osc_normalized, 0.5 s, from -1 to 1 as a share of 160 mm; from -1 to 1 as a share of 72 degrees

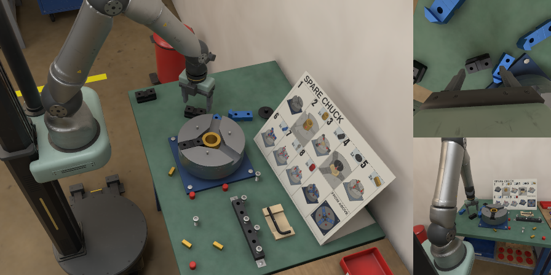R 457 9 66, 1 -1 -100, 70 -72 2, 80. Base. Camera 156 -967 1140, 21 59 -78, 95 -31 1

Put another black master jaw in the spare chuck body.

[-0.030, 0.024, -0.082, 0.008, 0.007, 0.134, -0.45, 0.000, 0.000, 0.000]
